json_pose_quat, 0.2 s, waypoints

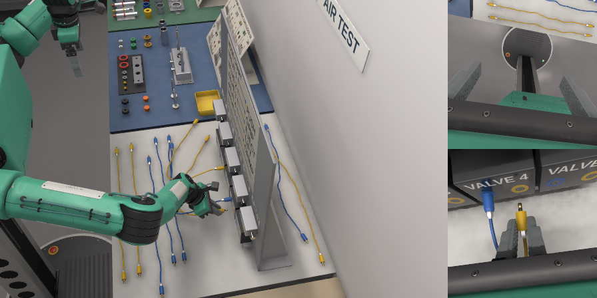R 682 -122 70, 57 -1 -82, -1 -100 0, 14. L 329 115 602, 0 0 -100, 0 -100 0, 110. Base. Camera 540 -935 1355, 13 64 -76, 98 -19 0
{"right": {"position": [0.682, -0.122, 0.070], "rotation": [0.002, 0.954, -0.004, 0.301], "gripper": 0.014}, "left": {"position": [0.329, 0.115, 0.602], "rotation": [0.000, 1.000, 0.000, -0.001], "gripper": 0.110}, "base": [0.000, 0.000, 0.000]}

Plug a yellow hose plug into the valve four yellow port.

{"right": {"position": [0.691, -0.123, 0.070], "rotation": [0.001, 0.953, -0.005, 0.302], "gripper": 0.000}, "left": {"position": [0.328, 0.114, 0.603]}}
